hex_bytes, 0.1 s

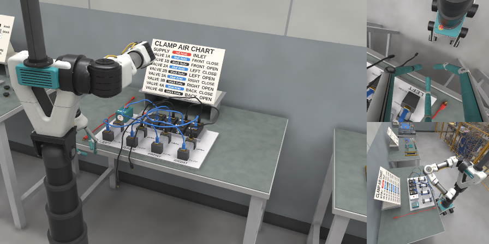R -378 936 1380, 24 97 10, -87 17 47, 36, tips 0 -24 200, 21 12 199, -20 12 199. Base. Camera 1803, 2 48 87, 100 -5 0

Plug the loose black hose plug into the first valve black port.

8127C28567EF7D2796CB9800800800800800800800800800800800800
